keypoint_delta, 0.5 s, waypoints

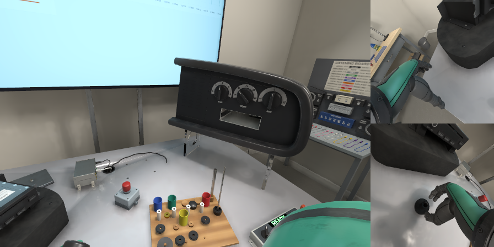R -290 571 256, -1 100 0, -71 -1 70, 40, tips 15 19 124, 24 74 125, 6 74 125, -10 41 63, -21 39 58. L -483 492 26, 1 100 -1, 97 -1 -23, 96, tips 15 12 123, 21 -106 124, 4 -106 125, -13 -107 122, -28 -104 102. Base. Head -42 18. Camera 1380, 2 37 93, 100 -5 0

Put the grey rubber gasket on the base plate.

R502494501503500497497501504t500496501i499506502m499495497r500499502l500500501 L500500500 B500500500
